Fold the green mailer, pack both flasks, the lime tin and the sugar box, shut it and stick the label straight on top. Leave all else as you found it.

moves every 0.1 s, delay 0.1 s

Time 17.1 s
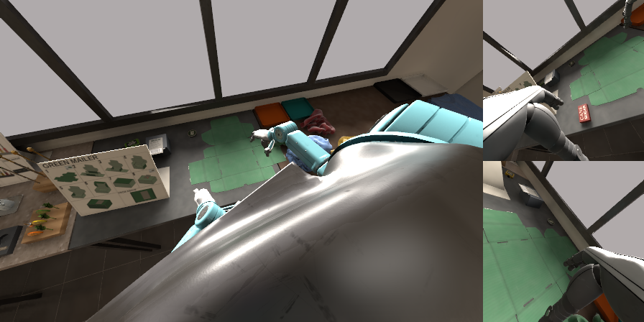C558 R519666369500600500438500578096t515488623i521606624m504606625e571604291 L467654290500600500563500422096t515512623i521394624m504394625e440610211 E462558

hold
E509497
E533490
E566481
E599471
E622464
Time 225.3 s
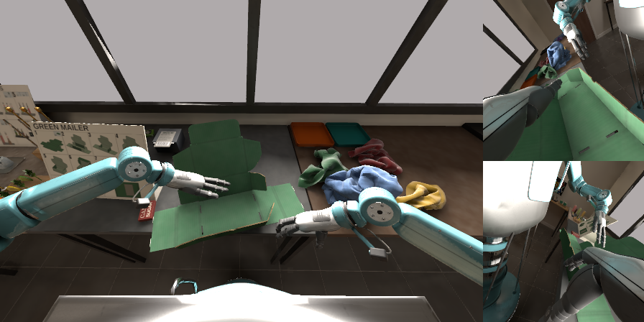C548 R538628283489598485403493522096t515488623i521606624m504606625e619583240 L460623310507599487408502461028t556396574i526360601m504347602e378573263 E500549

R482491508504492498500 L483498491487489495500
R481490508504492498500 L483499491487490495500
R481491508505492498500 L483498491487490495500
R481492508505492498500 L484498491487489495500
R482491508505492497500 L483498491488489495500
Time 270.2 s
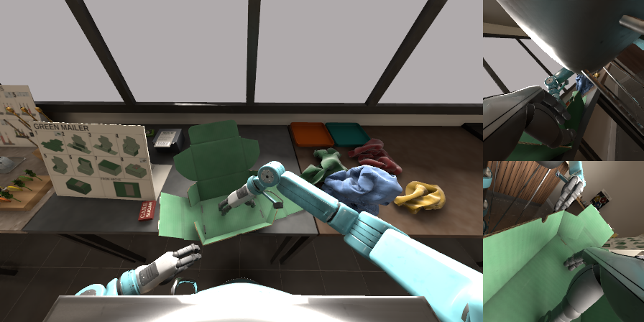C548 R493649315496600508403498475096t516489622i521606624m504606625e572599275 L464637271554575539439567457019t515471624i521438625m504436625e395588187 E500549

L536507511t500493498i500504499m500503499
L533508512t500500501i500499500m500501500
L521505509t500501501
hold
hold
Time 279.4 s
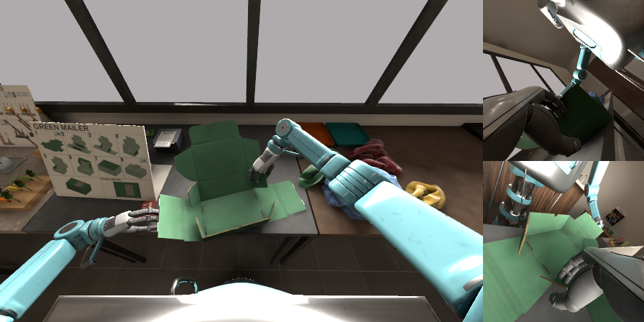C548 R517638343500600500414500449027t515525624i521567625m505565626e561578295 L428634295579556524446583484054t515488624i521419625m504419625e385596222 E500549

Rt500505500i500495500m500494500
Rt500505500i500495500m500494500
Rt500505500i500495500m500494500
Rt499500500i500495500m500499499
R500501500t500499500i500495500
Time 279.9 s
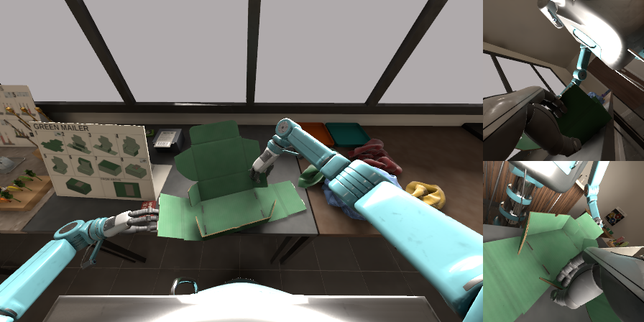C548 R517638343500600500414500449015t515529625i521560626m504560627e561578295 L428634295579556524446583484054t515488624i521419625m504419625e385596222 E500549

Ri500494500
Ri500494500
Ri500494500
Rt500508498i500497498m500498499
R500500498501500501500t501515496i499493496m500496498
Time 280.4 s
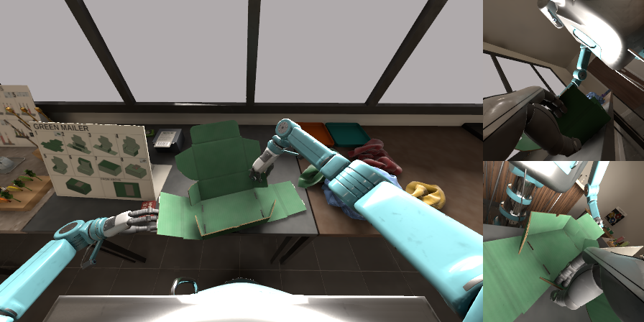C548 R517639343500600500414500449014t515528625i521553626m504560625e561578295 L428634295579556524446583484054t515488624i521419625m504419625e385596222 E500549

R500500494504501502500t501515496
R501501491505501503500t501511497i499492497m500496499
R502502490505501503500t501509497i500490495m500495498
R501502490506501503500t501512496i500488495m500495498
R501502489506501503500t502515495i499488494m500495498
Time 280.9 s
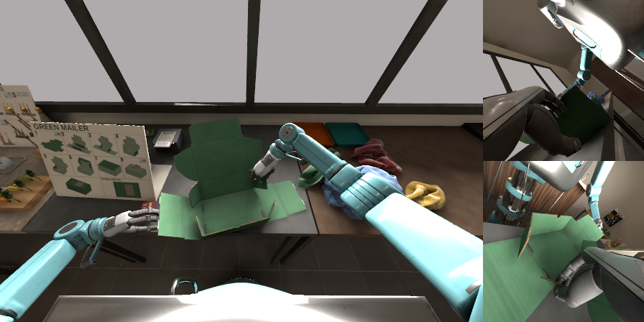C548 R516639340495600507413500450002t515537623i521551624m504556624e569583290 L428634295579556524446583484054t515488624i521419625m504419625e385596222 E500549

R501502489506501503500t502518493i498487494m500495498
R500503490505501503500t502520492i498486493
R500504490505501503500
R500504490506500504500t503521491i501483492m500495498
R500503491505500503500i497484493m500494498
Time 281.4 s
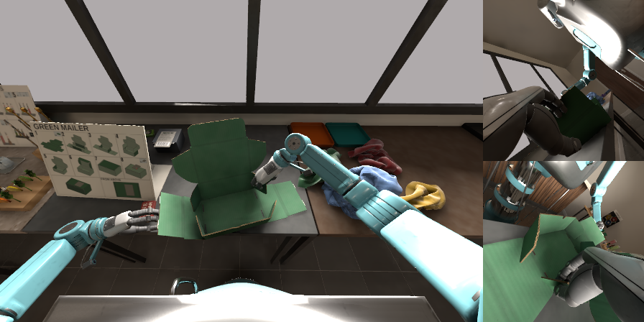C548 R516639335490598518412500452000t515538623i523549624m504554623e578589283 L428634295579556524446583484054t515488624i521419625m504419625e385596222 E500549

Rt503522491
Ri498483492
Rt503516494i499487494m501497499
Rt503517494i499486494
R500502499t503521491i499484492m500496498 L502500501
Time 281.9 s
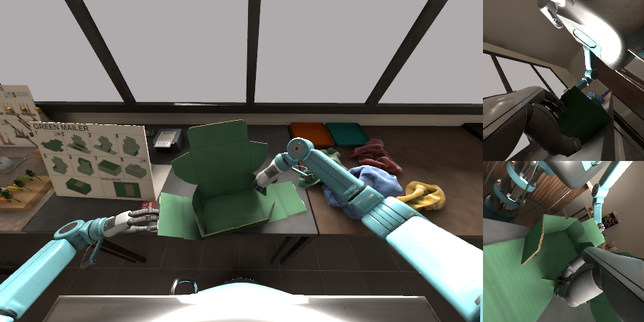C548 R516640333488597522412500452000t514537623i519550624m505553623e581591280 L428634295579556524446583484054t515488624i521419625m504419625e385596222 E500549

R500503498502500501500t504520492 L506499502500501500500
R500504497503500501500t505522491 L510499504
R500505496503501501500t505523490i500484491 L512498505
R500505496503501502500 L512498505500501500500
R499505496503501502500 L511498504
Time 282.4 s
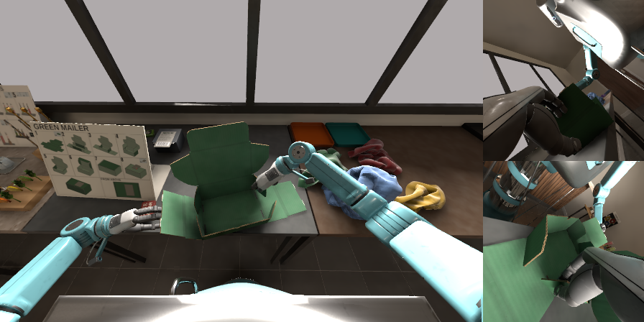C548 R516641332486596526412500453000t514537623i521549624m504552623e584593277 L433633297580556522446583485054t515488624i521419625m504419625e387597224 E500549

R499505496503500501500 L511497504500501499500
R499506496502500501500 L510496504e500501502
R499506496502500501500 L510495504500500499500
R499507496503500501500 L510495504
R499507496503500501500 L511495504501500499500
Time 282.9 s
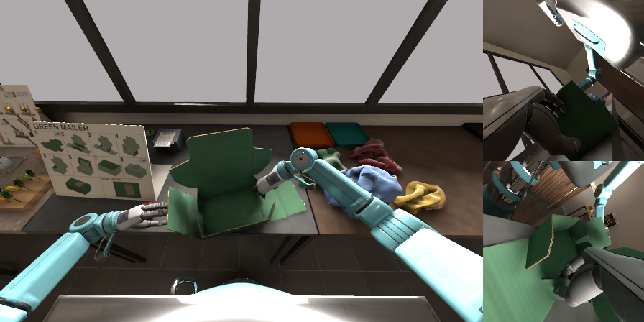C548 R516642330484594531412500453000t515538623i522549624m504552622e586595273 L438631299580555522447583485054t515488624i521419625m504419625e387598224 E500549

R499506497502501501500 L510495504
R499506499501501501500 L510495503500500498500
R499507500 L510496503
R500507500 L509497503
hold
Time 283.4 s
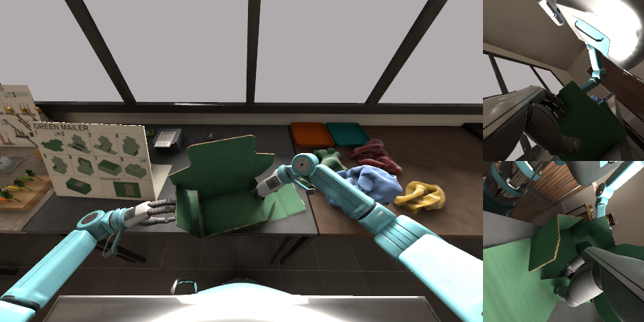C548 R516643329482592535411500454000t515538623i522549624m504552622e587596271 L444629301582554522449584485054t515488624i521419625m504419625e389599225 E500549

hold
Lm499499501
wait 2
L500500501
L500500502
hold
Lm500500499
hold
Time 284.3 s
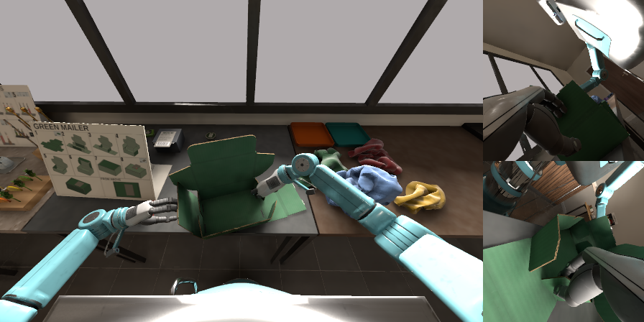C548 R516643329482592534411500454000t515538623i522549624m504552622e587596271 L444628301582554522448584486054t515488624i521419625m504419625e389599225 E500549

Lm501500499
Ri497482491m501497500
L504499502
L508498504
L511497505m500500501
L513497505
L513498504e502501503
L513499504
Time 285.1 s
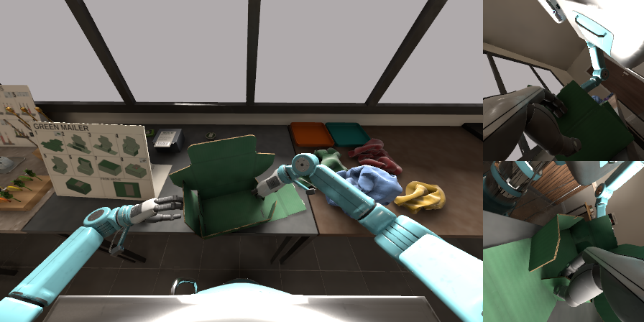C548 R516643329482592534411500454000t515538623i522549624m505552623e587596271 L448627303582554522448584486054t515488624i521419625m504419625e390600226 E500549

L512498504
L513498504
L512499504
L512500504
L513500504500500501500m500499500
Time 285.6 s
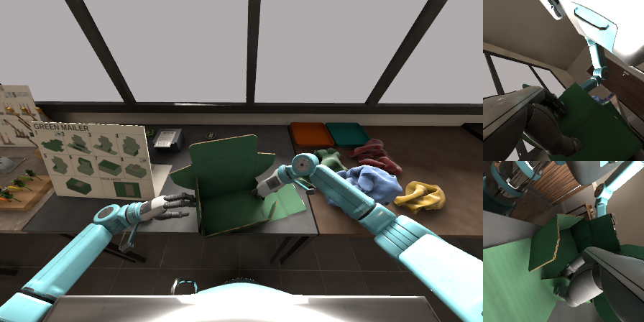C548 R516643329482592534411500455000t515538623i522549624m505552623e587596271 L455626305582553522449585486054t515488624i521420625m504419626e393602228 E500549

L514501504499500504500i500498501
L513503504498500507500
L511504504498500510500
L509503503497500511500m499498500e488491506
L507503503497500511500i500501500
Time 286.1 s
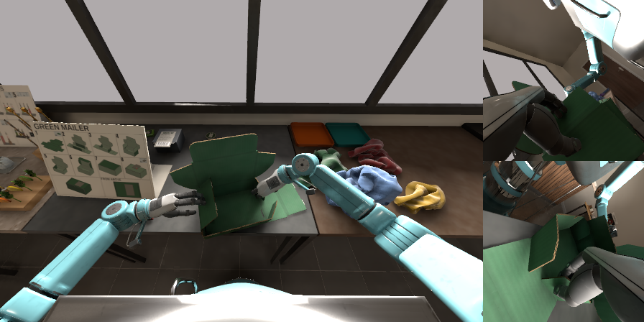C548 R516643329482592534411500455000t515538623i522549624m505552623e587596271 L460627306577561521441579484054t515488624i521418626m504420625e392601230 E500549

L506503502497500511500m499497501
Rt505522491m500496498 L506502502497500511500i500501499m500497501
L505502502497500511500i500501499m500497501
L504502502497500510500m500497501
R500507500 L504503502497500510500
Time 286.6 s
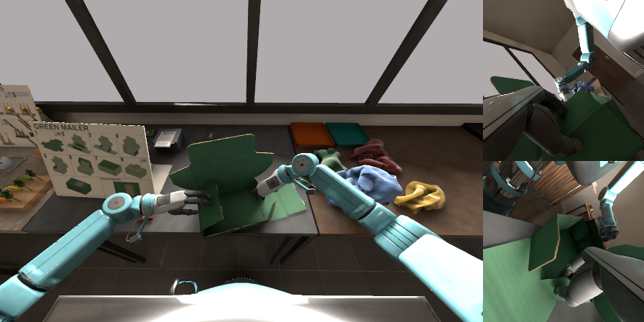C548 R516643329482592534411500454000t515538623i522549624m505552623e587596271 L463629307563576518427565480054t515488624i521419625m504419625e386596234 E500549

L504503502497500511500
L504504502497500511500m500498501
L504504502497500511500
L504505502497500511500
L504504501497500510500m501500501e496491515
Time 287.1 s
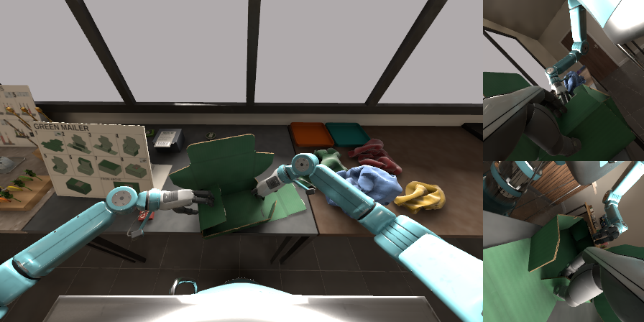C548 R516643329482592534411500454000t515538623i522549624m505552623e587596271 L464630307547587514416549477055t515488624i521419625m504417625e382591240 E500549

L502503501498500506500
L501502501
Lm500501500
hold
L500502500499500501500t500497500i500502500m500504499
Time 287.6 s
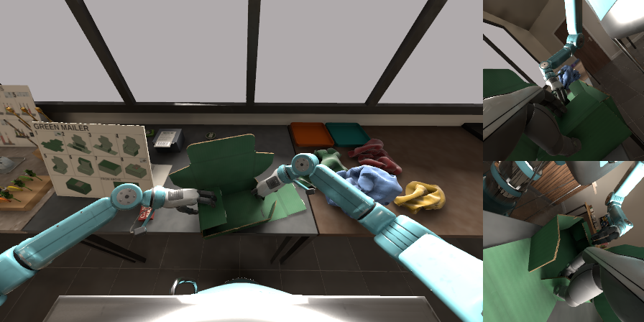C548 R516643329482592534411500454000t515538623i522549624m505552623e587596271 L465631308539591512412541476055t515488624i521419625m504417626e380588244 E500549

L501504500498500503500t500496500i500503500m500502499
L501507500498500506500t501488499i500508500m500505499
L502507500498500507500t501481497i499512499m500508499
L502507500498500507500t501487498i500508499m500506499
L502507501498501507500t501492499m500504500
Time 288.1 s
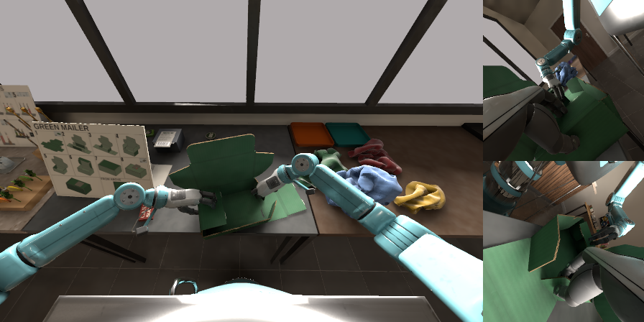C548 R516643330482592534411500454000t515538623i522549624m505552623e587596271 L465633307532594509409533474044t515481624i521424625m504422625e381588246 E500549

L502507501498501507500t501497500i500501500m500500501
L502507501497500507500
L501507501497500506500t500498500m500499500
L501506500498500504500t500499500i500499500
Lt500501500
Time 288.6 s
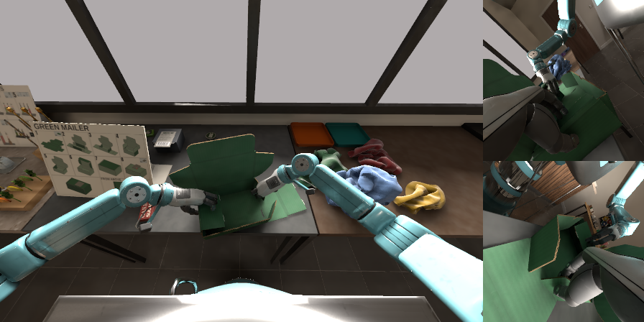C548 R516643330482592535411500454000t515538623i522549624m505552623e587596271 L465634308521598506406522474043t515481624i521425625m504422625e382588250 E500549

Li500499500m500499500
L500505500t500501500
hold
L500506500499500503500t500496500i500503500m500502500
L499507500499500505500
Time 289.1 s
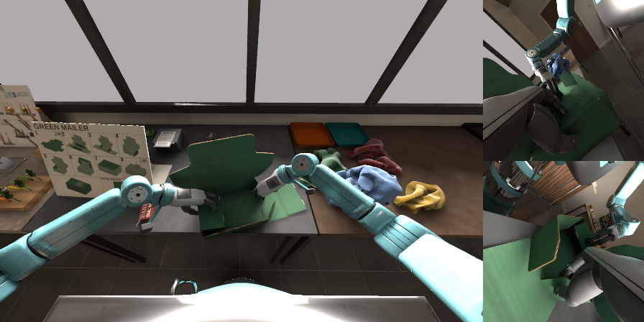C548 R516643330482592534411500454000t515538623i522549624m505552623e587596271 L465635307521598506406522473046t515482624i521423625m504421624e382588250 E500549

Rt505522491i497481490 L499508500498501505500
L499508501498501506500
L499510500498500506500
L499511500498500506500
L498511500498500505500m500501501
